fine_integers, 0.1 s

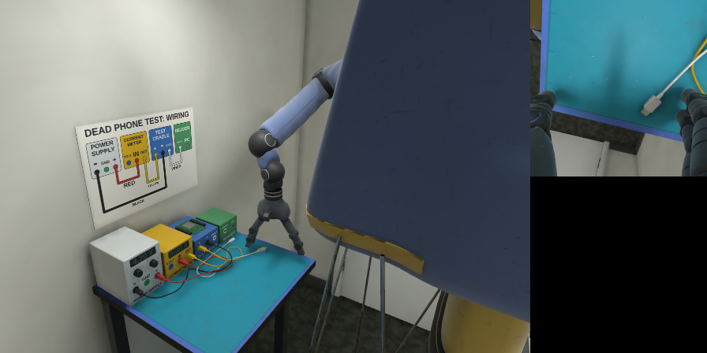R 449 -198 45, -5 -1 -100, 98 22 -5, 152, tips 0 -92 177, 15 91 178, -15 91 178. Camera -67 614 660, 53 -77 -35, -82 -57 1
44947,-19791,4547,-19456,-24230,568,15230,0,-9234,17662,1517,9102,17819,-1517,9068,17819

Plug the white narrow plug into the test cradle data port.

46605,-18591,5163,-19778,-23953,624,15226,0,-9212,17722,1517,9080,17829,-1517,9064,17818
